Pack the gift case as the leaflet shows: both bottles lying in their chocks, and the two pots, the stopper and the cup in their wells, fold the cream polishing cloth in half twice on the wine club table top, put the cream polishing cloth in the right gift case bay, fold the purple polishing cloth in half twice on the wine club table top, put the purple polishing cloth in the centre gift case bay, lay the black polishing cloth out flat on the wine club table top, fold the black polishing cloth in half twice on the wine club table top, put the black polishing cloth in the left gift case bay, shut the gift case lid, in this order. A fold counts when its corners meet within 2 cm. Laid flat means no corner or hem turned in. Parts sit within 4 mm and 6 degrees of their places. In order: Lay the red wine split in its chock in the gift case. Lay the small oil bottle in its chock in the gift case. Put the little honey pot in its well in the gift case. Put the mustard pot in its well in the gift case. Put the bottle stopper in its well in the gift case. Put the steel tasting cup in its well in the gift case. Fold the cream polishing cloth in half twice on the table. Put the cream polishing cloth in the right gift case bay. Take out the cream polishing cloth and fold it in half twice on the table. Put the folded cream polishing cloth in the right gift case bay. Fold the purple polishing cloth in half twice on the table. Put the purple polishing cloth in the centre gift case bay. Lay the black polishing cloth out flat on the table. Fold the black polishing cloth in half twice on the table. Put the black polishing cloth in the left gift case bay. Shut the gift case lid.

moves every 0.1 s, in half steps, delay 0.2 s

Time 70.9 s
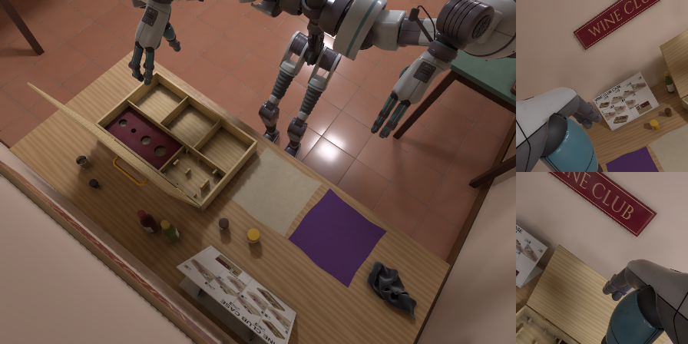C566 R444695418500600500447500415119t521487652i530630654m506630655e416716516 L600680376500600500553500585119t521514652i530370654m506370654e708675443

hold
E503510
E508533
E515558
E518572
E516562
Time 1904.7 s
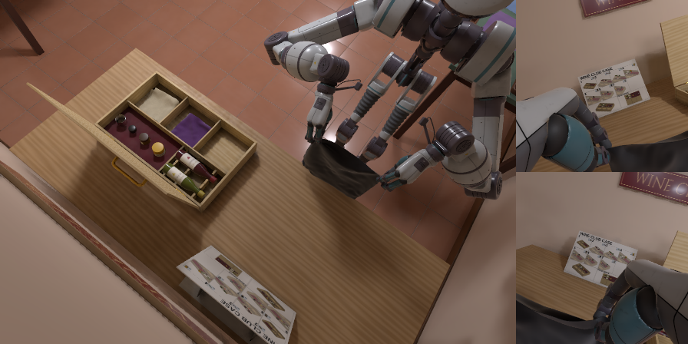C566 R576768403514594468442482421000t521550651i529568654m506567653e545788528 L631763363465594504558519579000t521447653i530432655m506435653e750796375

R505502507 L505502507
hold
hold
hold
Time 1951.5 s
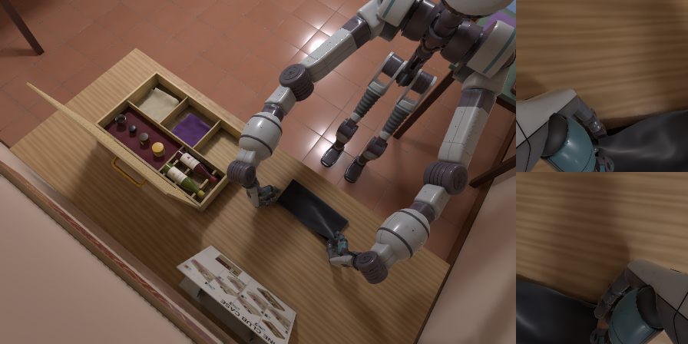C566 R543833370581551530466582453016t521540653i530577654m506576654e559772468 L605833324504551586535419547017t522461653i530423654m506424654e694772369

R485474493 L497474485
R488468496 L496468491
R494464499 L499464496
R497462500 L499464498
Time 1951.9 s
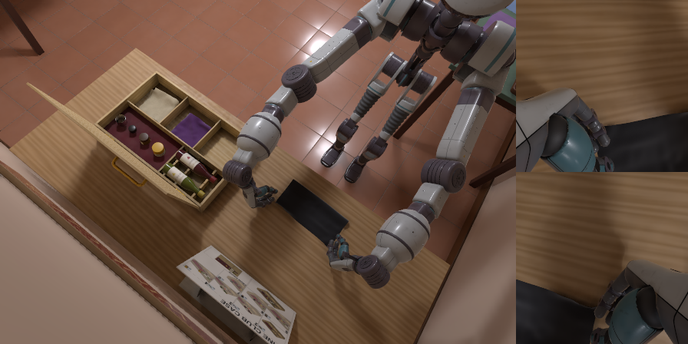C566 R539829368581551530466581453016t521540653i530577654m506576654e560767463 L604829320504551586535419547017t522461653i530424654m506424654e688767369

R500476500 L500478500
L498492501
hold
hold
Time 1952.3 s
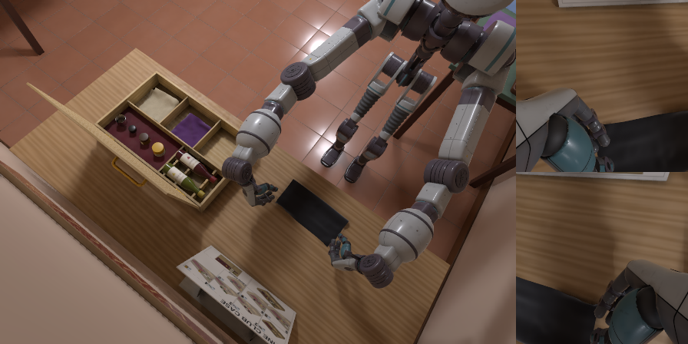C566 R539822368580551530466581453016t521540653i530577654m506576654e559764464 L604823320504552585535419547017t522461653i530424654m506424654e689765368

R502500499498500504500e487502519 L501498504496508501500
R507498500494500509500e478512535 L503498508491516504500
R511498502493500515500 L504498512487524509500
R513498501490500517500 L505496514484528512500
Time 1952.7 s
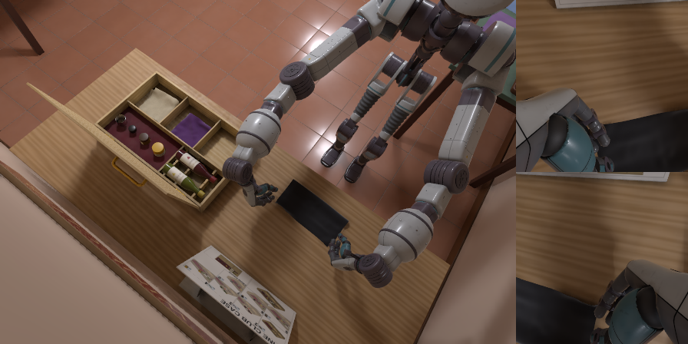C566 R539823367579553530464580452016t521540653i530577654m506576654e558765465 L604823320507553584537420547017t522461653i530424654m506424654e690765368

R516500498490498517500 L508498514482532513500e542516490
R514500500490498517500 L508500514482532513500e540514491
R513496498490500517500 L506496513482532513500
R513500501488500518500 L504496517482530513500
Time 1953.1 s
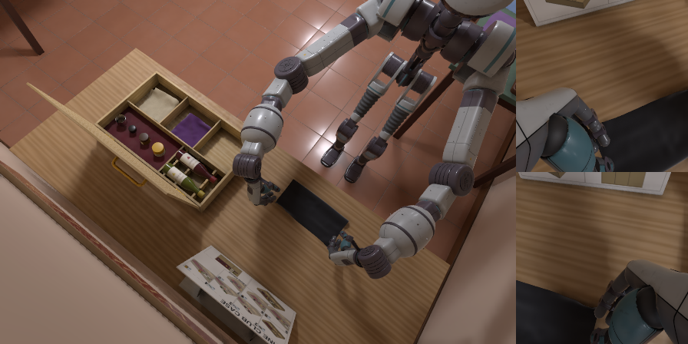C566 R541823367572564527455572447016t521540653i530577654m506576654e553769474 L605823323519564574553430547017t522461653i530424654m506424654e696769367

R514502502490500517500 L507500517484530512500
R513498501490498517500 L507498517484530512500
R512498499491498519500 L507496517482532513500
R513500498491498519500 L508498519482532513500
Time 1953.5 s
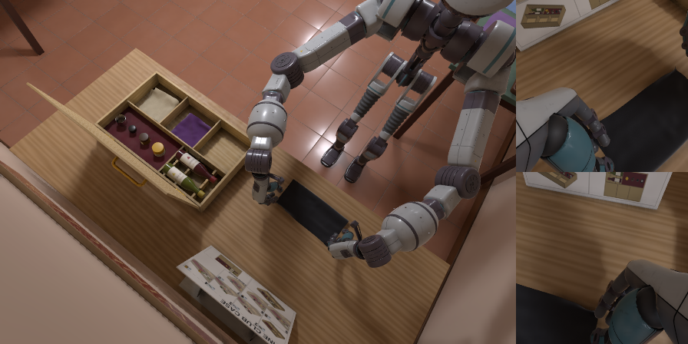C566 R543823367563575522447562442016t521540653i530577654m506576654e550772482 L607823325528575560569441542017t522461653i530424654m506424654e704772365

R514500500490500517500 L510498517484530512500
R514500500490500517500t500502500m500499500 L507496517484530512500i500501500m500501500
R513500501490500517500t500503500i500497500m500497500 L507496520484532512500t500497500i500503500m500503500
R513502501491498519500t501507498i500497499m500498499 L507500520484532512500t500493498i500505498m500502499
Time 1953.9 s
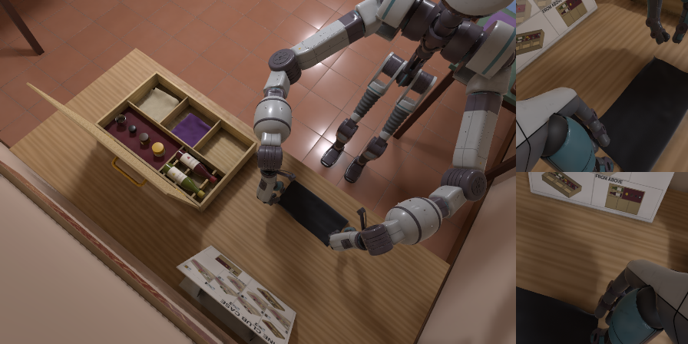C566 R546823367552584517440550438016t521540653i530577654m506576654e548773488 L609823328533584542582452532017t522461653i530424654m506424654e711775365

R514504502491500519500t500501500i500501500m500499500 L508502519486530512500t500501500i500501500m500501500
R516506501493500517500i500499500m500499500 L508504519490528514500t500499501i500501501m500501501e536510499
R514508500494502516500t500505499i500497500m500498500 L509508520493528515500t501493498i500504499m500503499
R516510498495502513500t502516495i499489497m500495498 L511508519496526515500t500502501i500499500m500501500
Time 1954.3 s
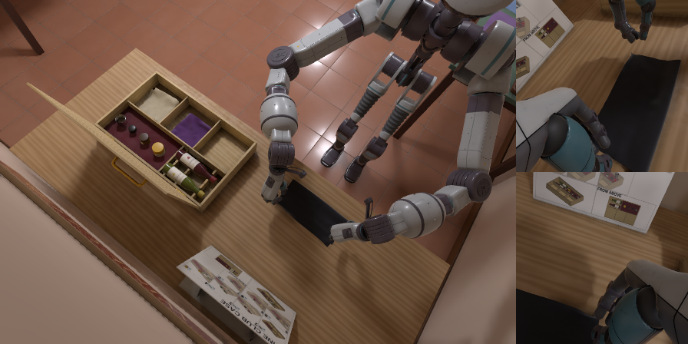C566 R548824367540591511434537435010t522544652i530575654m506574654e547775493 L610823331533591525591463517011t522458652i530427654m506426654e718777364

R516510498496502512500t500499501i500500501m500500501e497500507 L509510520498526514500t500500501i500499500
R514510500498502514500t500499500i500501500m499500500 L510510517498526514500
R513506498496504515500t499491503i500504502m500503501 L508510519498526514500
R516510498496504515500 L508510519498526514500
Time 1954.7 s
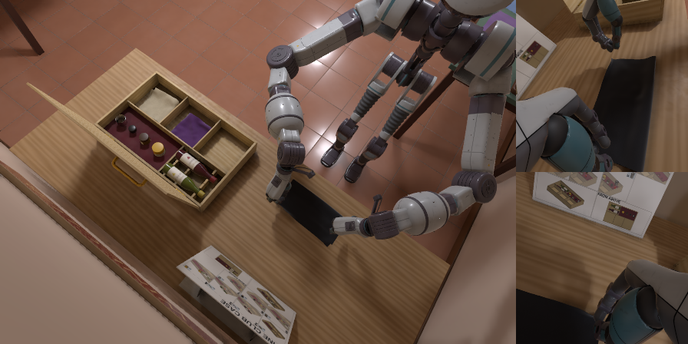C566 R551826366531595508430528434001t522550651i529571654m506571654e546776495 L612825335527595515596473500011t522458653i530427654m506427654e725780365

R513508498496502515500 L509512520498526514500
R516508498498502514500 L509512520498528514500
R514510500498502514500 L511512519498528514500
R516508498496502515500 L509512520499526516500
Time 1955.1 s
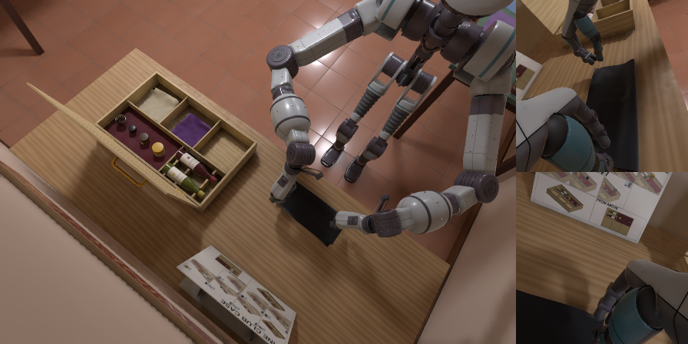C566 R553828366520598505426519435010t522544653i529573655m506573654e546777496 L614827339519598508597482483010t522457654i530426654m506427654e730784366

R514510500496504515500 L511510519499526516500
R517510500496504515500 L511512519498526514500
R516512498498502514500 L510510517498526514500
R516510498498502514500 L508512519498526514500
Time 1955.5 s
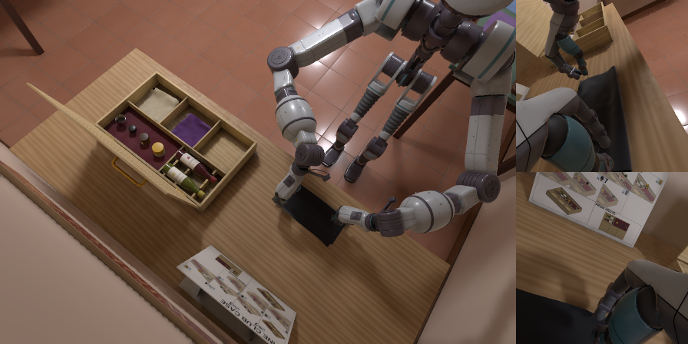C566 R556830366510599502423509437010t522543653i529573655m506574654e547779496 L615830343510599504593492464010t522457654i530426654m506427654e735787368

R512510499498502511500 L508510514498520511500
R507506500499502508500 L506506508497514507500
L502502503500508503500
L501502502
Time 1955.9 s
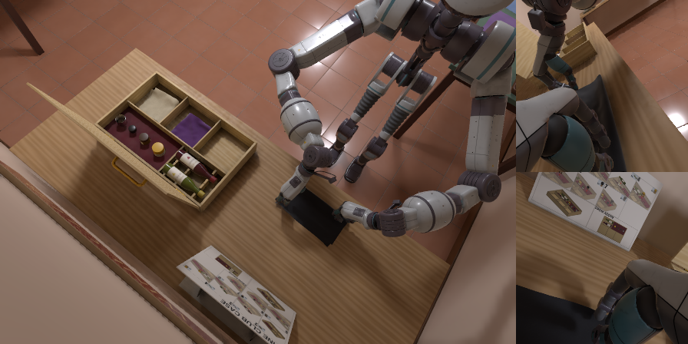C566 R558832365502600500422501438010t522543653i529573655m506574654e548781495 L617831346501600500587499450010t522457654i530426654m506427654e739790370

R500500500
hold
L500502500
L499510498
L498520497
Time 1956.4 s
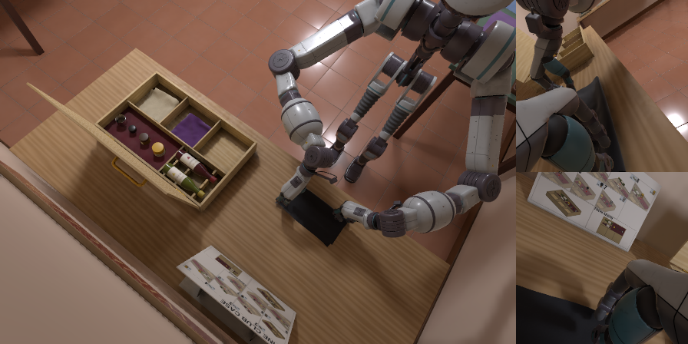C566 R558832365501600500421500438010t522543653i529573655m506574654e549781494 L617832346500600500585500448010t522457654i530426654m506427654e739790370

L498524497
L496522498e500502500
L497516500
L500510500
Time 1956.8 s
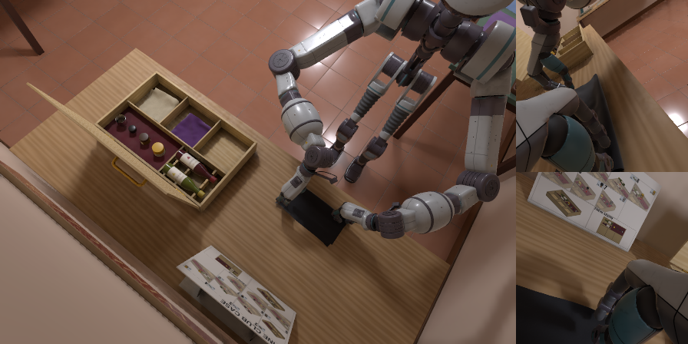C566 R558832365501600500421500438010t522543653i529573655m506574654e549781494 L617835346501600501585500448010t522457654i530426654m506427654e739791371

L500506500
hold
L500504500
hold
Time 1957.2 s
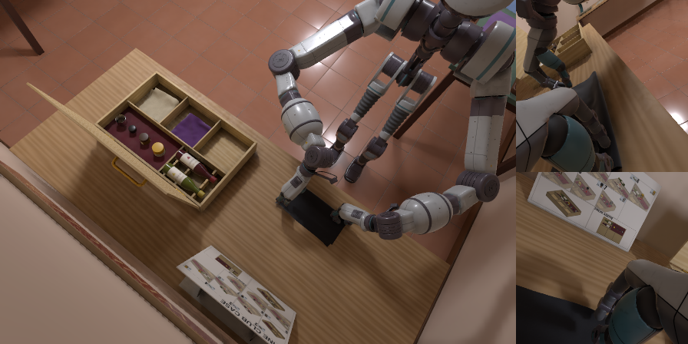C566 R558832365500600500421500438010t522543653i529573655m506574654e549781494 L616838345500600500585500448010t522457654i530426654m506427654e739792371

L501500502
L501498504
L505498507
L506500508
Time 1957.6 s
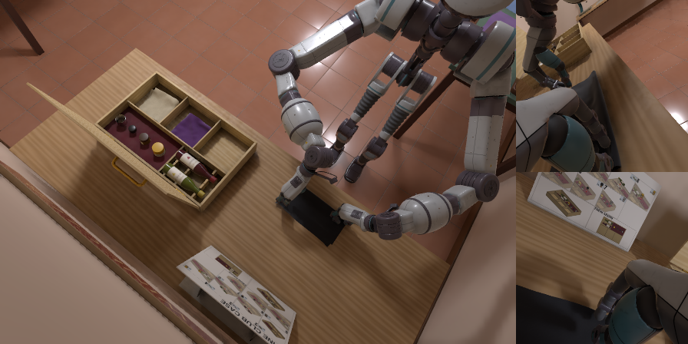C566 R558832365501600500421500438010t522543653i529573655m506574654e549781494 L616838346500600500585500448010t522457654i530426654m506427654e739792371

L506500508
L505500507
L505500507
L506502508
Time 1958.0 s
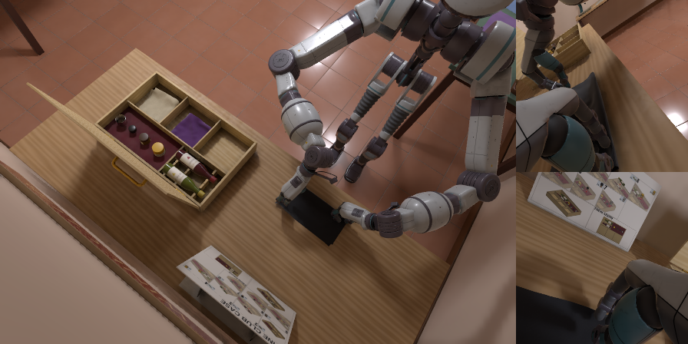C566 R558832365501600500421500438010t522543653i529573655m506574654e549781494 L617838347500600500585500448010t522457654i530426654m506427654e740792371

L506502508
hold
hold
L500500500
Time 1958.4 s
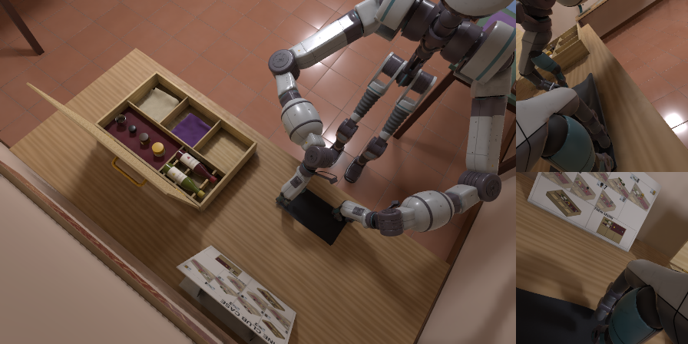C566 R558832365501600500421500438010t522543653i529573655m506574654e549781494 L618838349500600500585500448010t522457654i530426654m506427654e742793371

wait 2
L500490500
L497478500
L490470497
L482474496
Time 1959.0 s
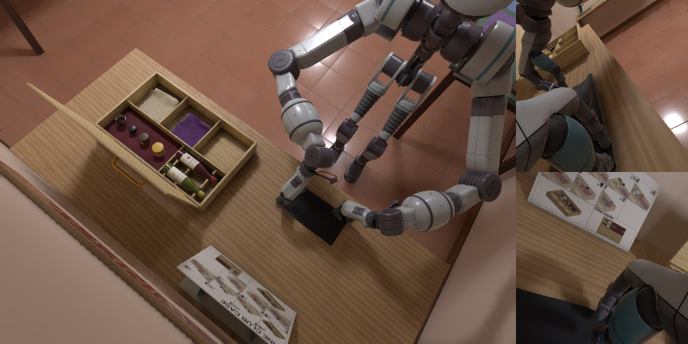C566 R558832365501600500421500438010t522543653i529573655m506574654e549781494 L618838349500600500585500448010t522457654i530426654m506427654e742792371

L470484492
L462492488
L457498488
L457498488
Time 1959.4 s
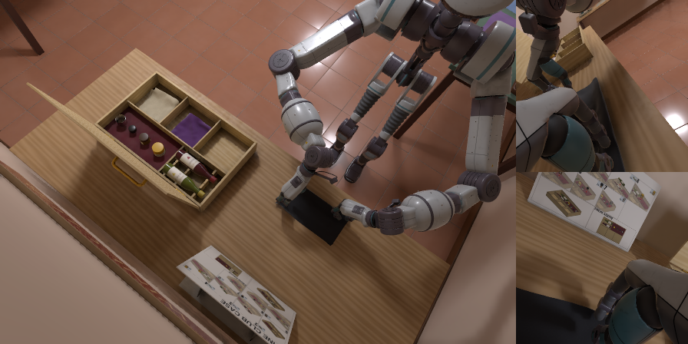C566 R558832365500600500421500438010t522543653i529573655m506574654e549781494 L615832348500600500585500448010t522457654i530426654m506427654e738791370

L456496490498500501500
L457496488
L466498490
L479498491
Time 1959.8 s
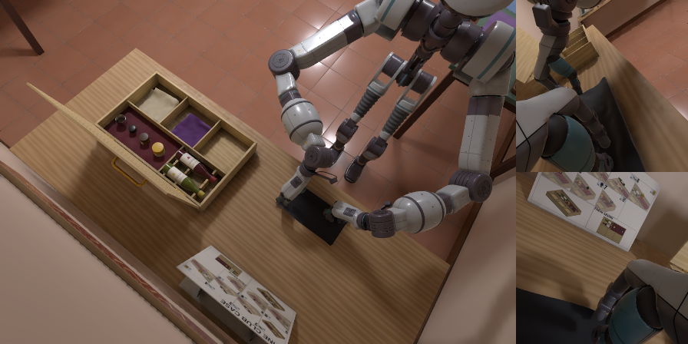C566 R558832365500600500421500438010t522543653i529573655m506574654e549781494 L606832345500600501585500448010t522457654i530426654m506427654e729790369

hold
L499500498
hold
hold
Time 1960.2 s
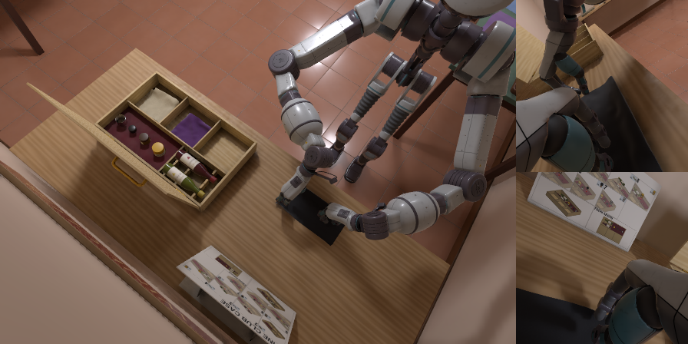C566 R558832365501600500421500438010t522543653i529573655m506574654e549781494 L601832344500600500585500448010t522457654i530426654m506427654e723789369

hold
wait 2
R501508502 L497510500
R505522507 L492524496
R506536508 L491536494
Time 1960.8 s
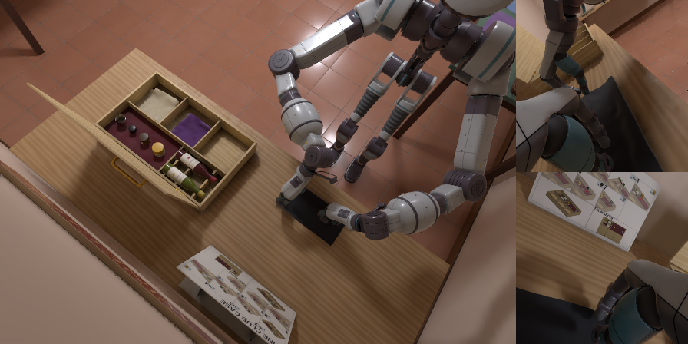C566 R558832365501600500421500438010t522543653i529573655m506574654e549781494 L601831344500600500585500448010t522457654i530426654m506427654e723789369

R505538507 L491540494
R502530503 L495532496
R502518503 L499518498
R501506502 L499504498
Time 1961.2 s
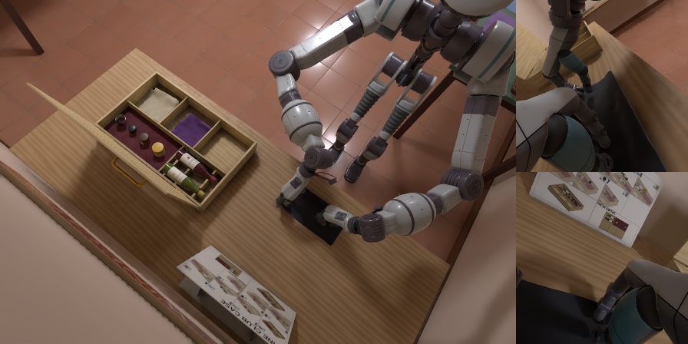C566 R559838367501600500421500438010t522543653i529573655m506574654e550784496 L600838343500600500585500448010t522457654i530426654m506427654e721791371

R501506502 L500504500
Ri501500500
R499504498 Lt499501499
Rt500499500
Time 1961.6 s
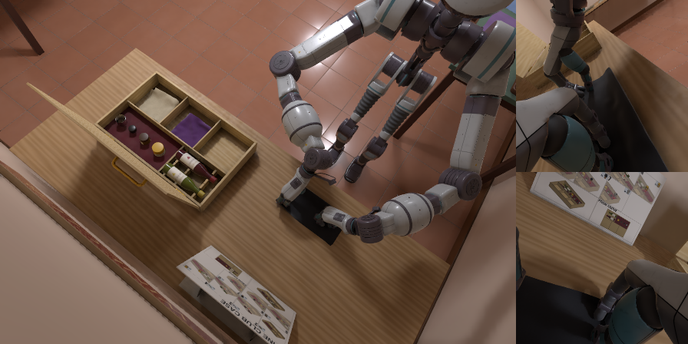C566 R559840367500600500421500438010t522543653i529573655m506574654e550785496 L599840343500600500585500448010t522457654i530426654m506427654e720791371

hold
R500504500i500501500
L500504500
Lt501496499i500502499m500501499
Rt499499500 Lt501492498i500505498m500502499
Lt501489497i500507498m500503499
L500502497t501490497m500503499
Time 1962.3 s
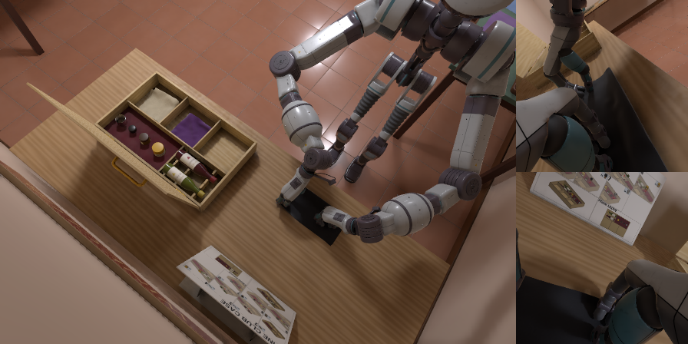C566 R559840367500600500421500438010t522543653i530573654m506573654e550785496 L599840343500600500585500448010t521457653i530427654m506427654e720791372

hold
hold
Lt500499500
Lt500503502i500499501m500499501
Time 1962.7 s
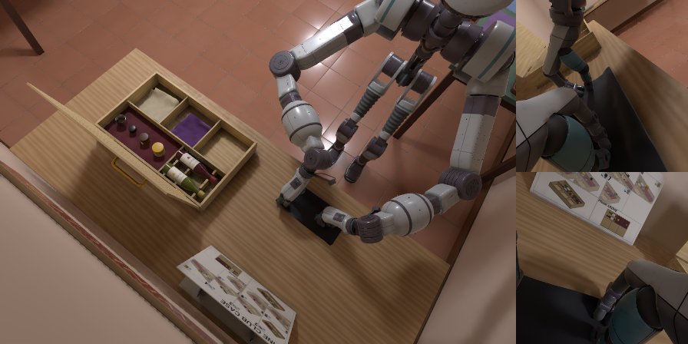C566 R559840367500600500421500438010t521543653i530573654m506573654e550785496 L599840342500600500585500448000t522447650i530433653m506431653e720792372

R499504498500496500500i499501500 L502502503500496500500t500505502i500498501
R499504496500492500500 L505504507500492500500t500505502
R498504494500488500500 L507506510500488500500i500498501
R496504491500484500500i500502501 L509506513500486500500t499503501i500498501
R495504489500482500500 L510506517500482500500m500500501
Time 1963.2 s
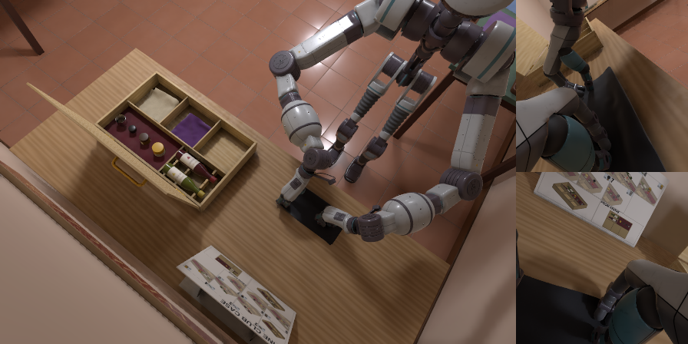C566 R559840366500600500424500435011t521542653i529573654m506573654e550785496 L600840343500600500587500451000t522451652i530432653m506430653e722792372

R495504486500480500500t501501500 L511506519500480500500i500498501
R498504487500478500500i501502501 L512506521500478500500t500502501
R500504486500478500500 L512506521502478499500
R501504484500478500500 L512506521502478499500
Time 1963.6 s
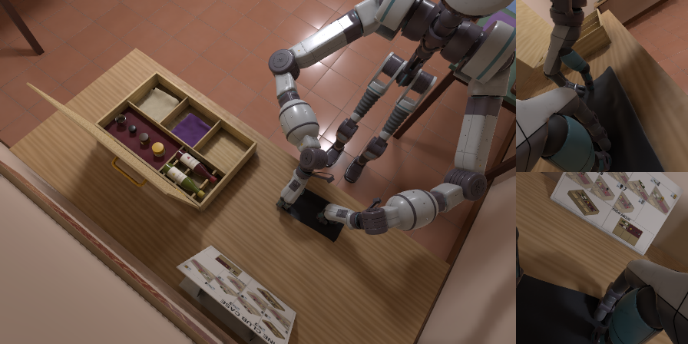C566 R559840364500600500433500426011t521542653i529573654m506573654e549783497 L602840346500600500593500462002t521453652i530432654m506430654e728794373

R501504484500478500500 L511506522500478500500
R501504484499478498500 L509506523500478500500
R501504484499478498500 L509506523500478500500
R502504486502478499500 L508506521501478502500
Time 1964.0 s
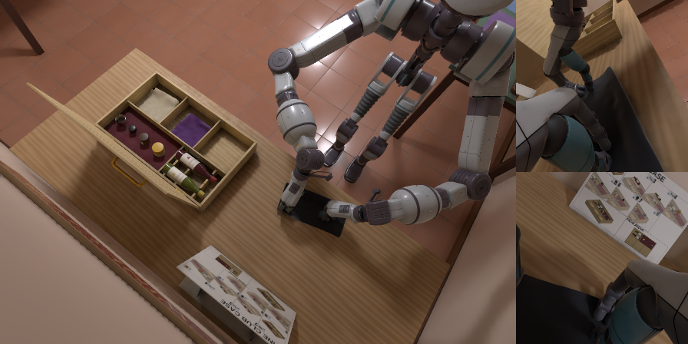C566 R559840361500600500445500417010t521543653i530573655m506573654e548782497 L604840351500600500597500478003t521454653i530431654m506430654e735797374

R504504485502478499500 L508506521501478502500
R506504484500478500500 L508506521500478500500
R506504484499476498500i500503500 L507506524500478500500m500501500
R507504485499476498500 L507504524500478500500
